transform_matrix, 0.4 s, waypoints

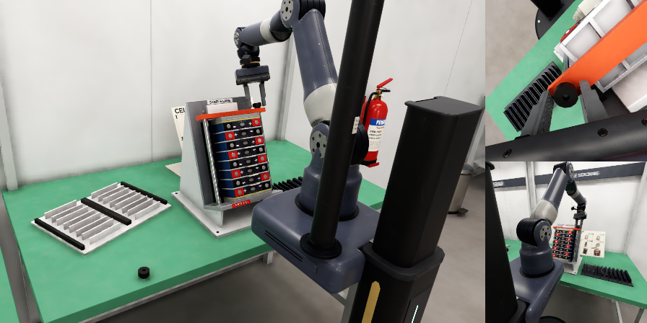R 507 -108 352, -41 1 -91, 44 88 -19, 38. Base. Camera -502 746 704, 71 -58 -40, -60 -80 8
matrix: -0.800 0.437 -0.412 0.507 0.475 0.880 0.012 -0.108 0.367 -0.186 -0.911 0.352; gripper: 0.038
base: 0.000 0.000 0.000

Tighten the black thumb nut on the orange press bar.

matrix: -0.807 0.422 -0.412 0.507 0.459 0.888 0.010 -0.108 0.370 -0.182 -0.911 0.352; gripper: 0.033
